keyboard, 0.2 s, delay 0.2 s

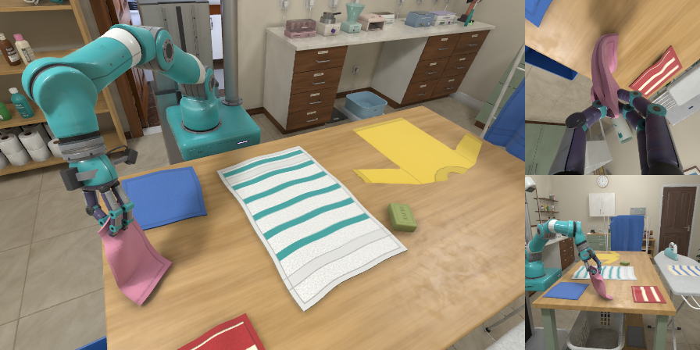R -238 390 291, 20 90 -39, 91 -32 -25, 0, tips 0 -6 122, 10 12 122, -10 5 124. Camera 542, 3 67 75, 100 -5 0

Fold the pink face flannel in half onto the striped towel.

> d17 r19 w15 i1 q4 j4
